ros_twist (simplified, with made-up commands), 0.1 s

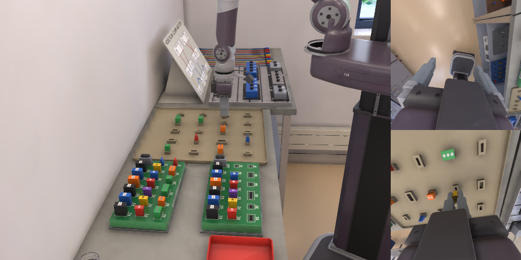R 143 -501 58, 0 0 -100, -87 -49 0, 12. L 523 194 194, 0 0 -100, 0 -100 0, 94. Base. Camera 1205 176 644, -70 -54 -46, -59 81 -4

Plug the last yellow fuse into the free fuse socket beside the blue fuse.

right_twist: {linear: {x: 0.095, y: 0.072, z: 0.127}, angular: {x: 0.00, y: 0.00, z: 0.00}}
right_gripper: {position: 0.000}
left_twist: {linear: {x: 0.000, y: 0.000, z: 0.000}, angular: {x: 0.00, y: 0.00, z: 0.00}}
left_gripper: {position: 0.094}
cmd_vel: {linear: {x: 0.000, y: 0.000}, angular: {z: 0.00}}
